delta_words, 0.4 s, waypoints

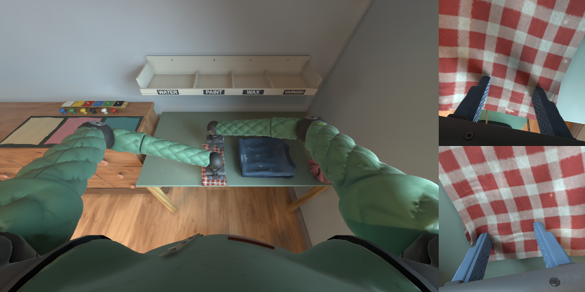R -25 845 627, 3 100 0, -100 3 0, 57. L -20 845 396, 2 100 0, 100 -2 0, 56. Base. Head 0 52. Camera 1620, 0 79 61, 100 0 0

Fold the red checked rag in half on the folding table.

R right 2 down 1 near 1 tipaway 0 close 1 L right 1 down 1 tipaway 0 close 1 B500500500
